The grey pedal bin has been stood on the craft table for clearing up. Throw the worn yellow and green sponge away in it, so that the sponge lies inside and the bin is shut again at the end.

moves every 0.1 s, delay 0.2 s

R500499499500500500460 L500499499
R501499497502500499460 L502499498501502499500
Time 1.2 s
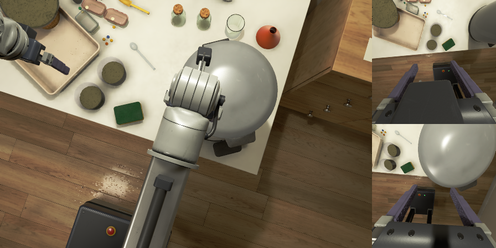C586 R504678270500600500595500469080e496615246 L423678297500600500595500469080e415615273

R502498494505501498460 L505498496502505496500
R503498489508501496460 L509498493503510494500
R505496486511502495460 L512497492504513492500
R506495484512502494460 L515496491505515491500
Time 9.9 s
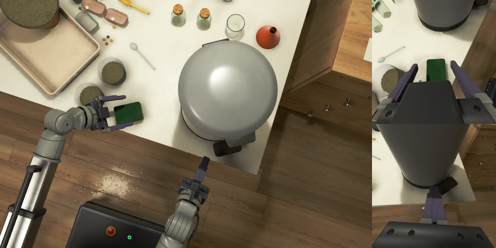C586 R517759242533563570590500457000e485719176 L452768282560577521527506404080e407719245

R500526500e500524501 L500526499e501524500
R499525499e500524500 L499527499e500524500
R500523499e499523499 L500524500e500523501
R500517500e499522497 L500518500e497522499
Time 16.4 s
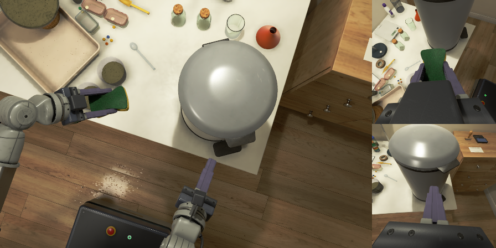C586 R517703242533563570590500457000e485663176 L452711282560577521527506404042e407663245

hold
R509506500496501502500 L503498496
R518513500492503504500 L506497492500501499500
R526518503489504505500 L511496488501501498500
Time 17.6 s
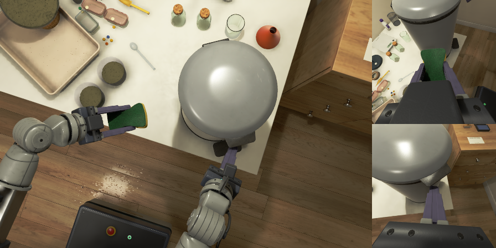C586 R531707251533571563588500453000e499663190 L467707269568571521524507403042e414663234

R498462516518499490500 L533485487502500491500
R498460520519499490500 L535484492501499490500
R498458521519499490500 L537483496501498490500
R498457520519498490500 L538481501501497489500
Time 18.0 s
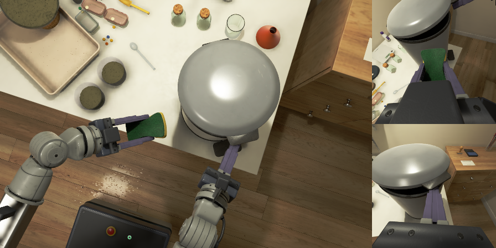C586 R531694256540550577589500453000e495663186 L480702263575562522524506403042e420663228

R496456519519498490500 L540479507501497488500
R495455521519498491500 L540477516501496488500
R494455525519498491500 L540477523502495488500
R493454531519497491500 L538480528501494490500
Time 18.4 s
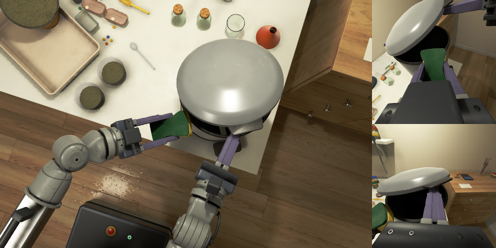C586 R530678264543523587590500456000e492663186 L496695265582551526528503404042e430663227

R491455535518496491500 L536487529499494493500
R490459537517496492500 L532498528496494497500
R490466535514497494500 L528508524494493502500
R493479523508498496500 L521518519493493507500
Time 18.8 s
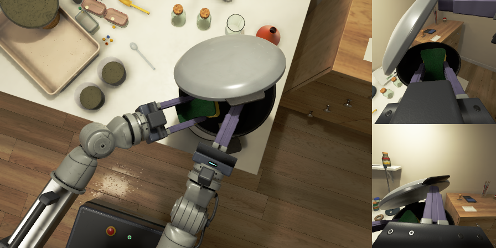C586 R528660276540496591591500459000e492663195 L511689276585541533536499407042e442663234

L515524512492493511500
L509527507491494513500
L505527505491495514500
L502524504492497513500
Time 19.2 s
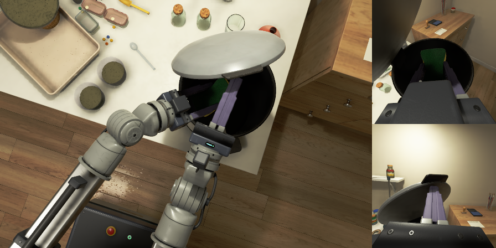C586 R526654284538484591592500462000e492663204 L520697283577553535545494411042e455663240

R499498500 L501518503494498511500
L499510502
hold
L498500500500500500500
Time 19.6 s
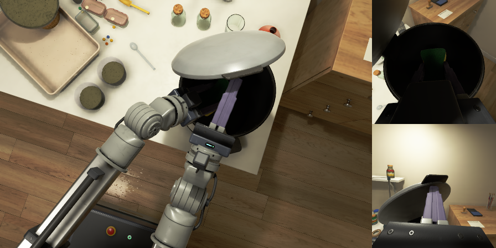C586 R526654284538485591592500462000e492663204 L521706285566568532550493414042e463663244

L499499499500500500500
hold
L499499499500500500538
L499499500
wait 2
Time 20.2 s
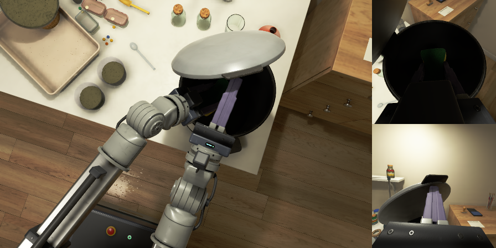C586 R526654284538485591592500462000e492663204 L521706285565569532550493414042e465663245

hold
hold
hold
hold
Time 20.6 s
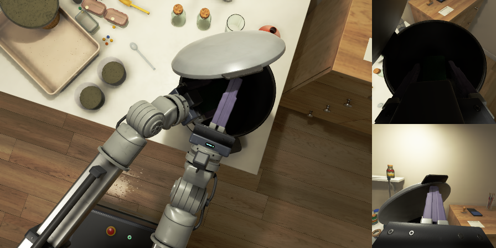C586 R526654284538485591592500462000e492663204 L521706285565569532550493414073e465663245

L497496497501500498500
L492491494503501496500
R501503493499501501500 L487486489505501493500
R503511483495502503500 L485482484506500492500
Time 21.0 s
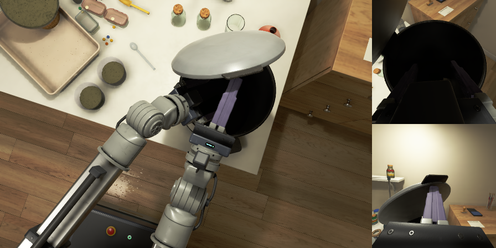C586 R526654284538485591592500462000e492663204 L521706285565569532550493414080e464663245

R505522472491502504500 L484481479507500491500
R507532465486503506500 L482481475507500492500
R508538463484503508500 L479484472506499494500
R507540466482503508500 L478487470504499496500
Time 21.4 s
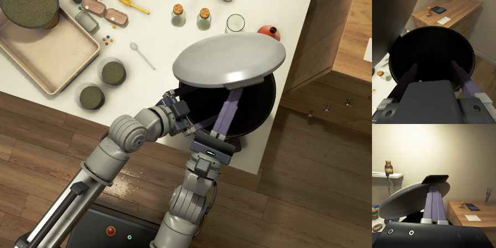C586 R527658279540492591592500460000e492663198 L515700279572559537549495413080e455663236

R506540472482503508500 L478493470502499498500
R504541478482502509500 L478499472501499501500
R503541481483502509500 L479505474500499503500
R503540483483502509500 L480508477499499504500
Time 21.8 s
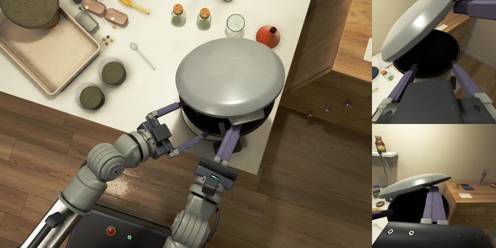C586 R530674265543517589590500456000e492663187 L507696268575552541550497413080e444663222

R502538483483502509500 L483510481498499505500
R501538482483501509500 L485511483497499506500
R500536483483501509500 L487512486497500506500
R501535486483501509500 L488512487496500506500
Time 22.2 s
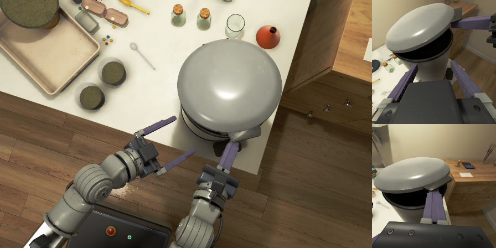C586 R531690258541543580589500454000e494663186 L499698258571556542551499414080e439663212

R500533489483501509500 L490511490497500506500
R498531490483501509500 L492511491497500506500
R494523485487501507500 L493510493497500506500
R488511478493500503500 L495508494497500505500
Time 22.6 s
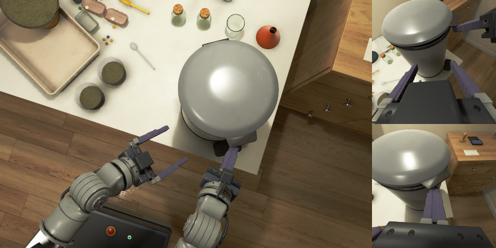C586 R531704252535565567588500453000e497663188 L494703253566564539551499414080e437663209

R484503472 L495506495498500504500
R483500473 L497504496
R488499480 L498503498499500502500
R494499491 L499501499
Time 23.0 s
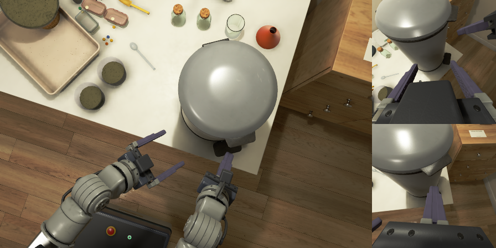C586 R528710244531575558588500453000e496663186 L492707250561570537551500414080e438663208

hold
hold
hold
R495499492500500500540
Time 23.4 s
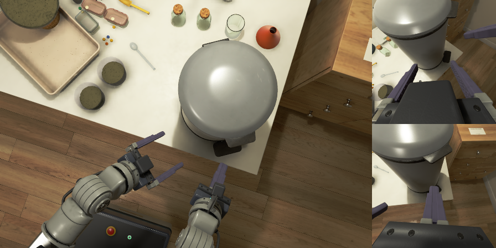C586 R525710239531575558588500453000e493663181 L492708250560571536551500414080e438663208

R490499483500500500540
R485499473500500500540
R483499468500500500540
R484499470500500500540
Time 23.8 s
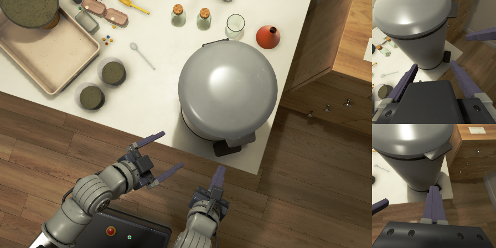C586 R523710236531575558588500453000e491663178 L492708250560571536551500414080e438663208

R487499477500500500540
R493500488500500500540
R497500496500500500540
R499500500500500500540
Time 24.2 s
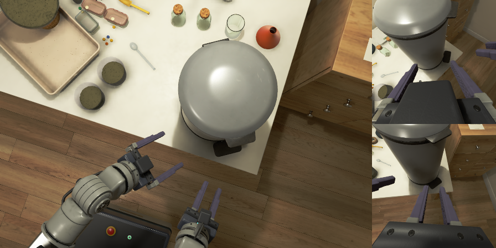C586 R517710225531575558588500453031e485663166 L492708250560571536551500414080e438663208

hold
hold
R500499500
hold
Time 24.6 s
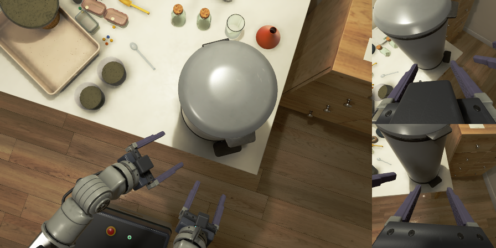C586 R516710224531575558588500453067e485663165 L492708250560571536551500414080e438663208

hold
hold
hold
hold
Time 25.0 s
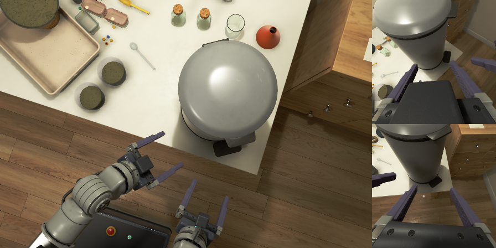C586 R516710224531575558588500453080e485663165 L492708250560571536551500414080e438663208

hold
hold
hold
hold
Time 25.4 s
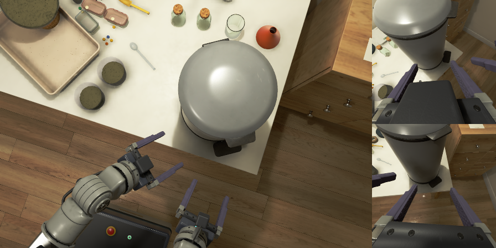C586 R516710224531575558588500453080e485663165 L492708250560571536551500414080e438663208

hold
hold
hold
hold
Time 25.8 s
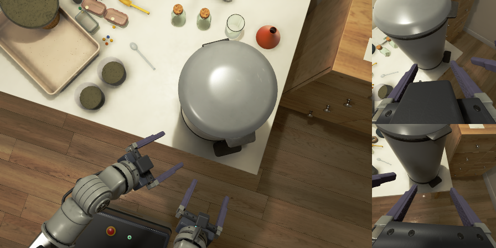C586 R516710224531575558588500453080e485663165 L492708250560571536551500414080e438663208

done
